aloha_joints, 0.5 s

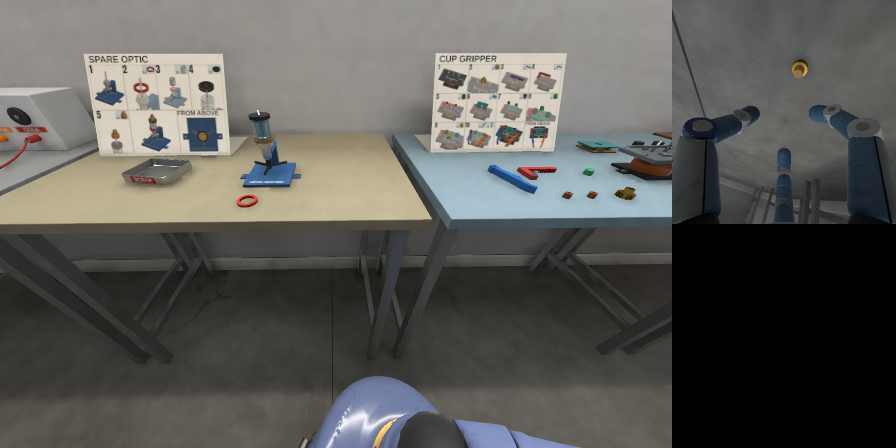R joints 101 74 0 110 0 -28 -94, -28 -446 167, -8 -41 -91, 99 -12 -4, 64, tips 0 -40 147, 35 20 146, -34 20 146. Torso joints 101. Base. Camera 26 149 1137, 78 -2 -63, -3 -100 0
[1.755, 1.288, -0.008, 1.916, 0.000, -0.494, -1.642, 0.45, 0.000, -0.040, 0.147, 0.035, 0.020, 0.146, -0.034, 0.020, 0.146, 0.101, 0.000, 0.000, 0.000]

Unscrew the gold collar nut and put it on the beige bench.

[1.756, 1.262, -0.007, 1.937, 0.001, -0.489, -1.644, 0.45, 0.000, -0.040, 0.147, 0.035, 0.020, 0.146, -0.035, 0.020, 0.146, 0.059, 0.000, 0.000, 0.000]
